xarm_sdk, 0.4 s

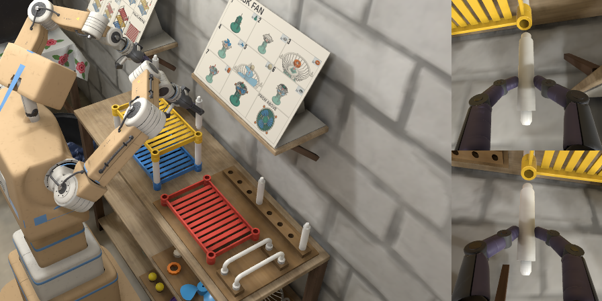R 562 -93 301, 67 7 -74, -11 99 0, 16, tips 0 -17 145, 0 16 145. L 556 209 299, 67 -7 -74, 11 99 0, 16, tips 0 16 144, 0 -17 146. Base. Camera -260 -1389 1528, 43 59 -68, 83 -56 4
right.set_servo_cartesian([561.6, -93.4, 300.8, 179.9, 42.2, -174.0])
right.set_gripper_position(109)
right.move_thumb(0.0, -16.9, 144.6)
right.move_index(0.0, 16.0, 145.2)
left.set_servo_cartesian([556.1, 209.4, 299.4, 179.8, 42.3, 173.8])
left.set_gripper_position(110)
left.move_thumb(0.0, 16.0, 144.5)
left.move_index(0.0, -16.9, 145.7)
base.move(0.0, 0.0, 0.0)

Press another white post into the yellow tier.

right.set_servo_cartesian([559.4, -91.0, 293.1, 179.8, 42.3, -173.8])
right.set_gripper_position(11)
right.move_thumb(0.0, 12.6, 128.9)
right.move_index(0.0, -26.0, 118.2)
left.set_servo_cartesian([554.4, 211.5, 292.2, 181.5, 43.0, 175.5])
left.set_gripper_position(11)
left.move_thumb(0.0, -12.9, 127.8)
left.move_index(0.0, 26.1, 117.7)
base.move(0.0, -0.2, 0.0)
